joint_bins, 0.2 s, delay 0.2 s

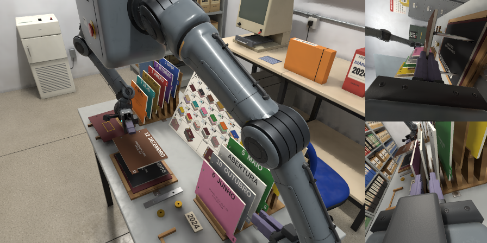R joints 23 64 -101 42 -6 105 20, 178 -499 134, -3 99 -14, 98 0 -21, 17. L joints -20 43 -49 85 -54 43 59, 18 89 101, -14 -99 0, 0 0 -100, 4. Torso joints 595. Base. Camera -231 -797 773, 40 72 -57, 88 -48 0

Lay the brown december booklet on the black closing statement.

128 128 128 128 128 128 128 47 126 128 130 129 130 123 130 0 128 128 128 128
